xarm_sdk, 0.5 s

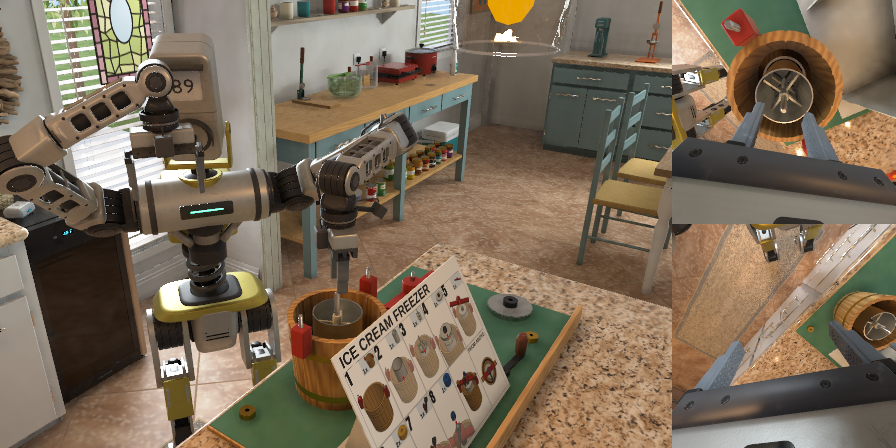R 267 -83 426, 0 0 -100, 0 100 0, 110. L 422 207 258, 0 0 -100, 99 -13 0, 50. Base. Camera 1357 -123 824, -86 30 -41, 33 94 0
right.set_servo_cartesian([267.3, -82.9, 426.2, 179.9, 0.0, 180.0])
right.set_gripper_position(850)
left.set_servo_cartesian([421.8, 206.7, 258.3, -179.9, -0.1, 82.7])
left.set_gripper_position(384)
base.move(0.0, 0.0, 0.0)

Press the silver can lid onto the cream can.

right.set_servo_cartesian([267.0, -82.3, 426.3, 180.0, 0.0, 180.0])
left.set_servo_cartesian([390.3, 286.9, 262.1, -180.1, 0.1, 82.7])
left.set_gripper_position(445)
